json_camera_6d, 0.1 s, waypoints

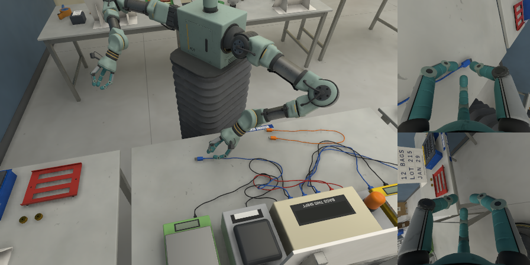R -511 -243 1188, -49 86 16, 49 12 86, 27, tips 0 -21 146, 19 11 147, -18 11 147. L 65 91 1073, -67 63 40, -69 -32 -65, 26, tips 0 22 147, 18 -11 146, -18 -11 147. Base. Camera 934, -4 -66 -75
{"right": {"position": [-0.511, -0.243, 1.188], "rotation": [-0.720, -0.504, 0.477, 0.491, 0.116, 0.864], "gripper": 0.027, "thumb": [0.000, -0.021, 0.146], "index": [0.019, 0.011, 0.147], "middle": [-0.018, 0.011, 0.147]}, "left": {"position": [0.065, 0.091, 1.073], "rotation": [0.283, 0.709, -0.646, -0.690, -0.317, -0.650], "gripper": 0.026, "thumb": [0.000, 0.022, 0.147], "index": [0.018, -0.011, 0.146], "middle": [-0.018, -0.011, 0.147]}, "base": [0.000, 0.000, 0.000]}

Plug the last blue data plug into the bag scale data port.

{"right": {"position": [-0.511, -0.243, 1.188], "rotation": [-0.720, -0.504, 0.477, 0.491, 0.116, 0.863], "gripper": 0.027, "thumb": [0.000, -0.021, 0.146], "index": [0.019, 0.011, 0.147], "middle": [-0.018, 0.011, 0.147]}, "left": {"position": [0.058, 0.078, 1.096], "rotation": [0.291, 0.706, -0.646, -0.702, -0.301, -0.645], "gripper": 0.026, "thumb": [0.000, 0.022, 0.146], "index": [0.018, -0.010, 0.146], "middle": [-0.019, -0.011, 0.147]}, "base": [0.000, 0.000, -0.001]}
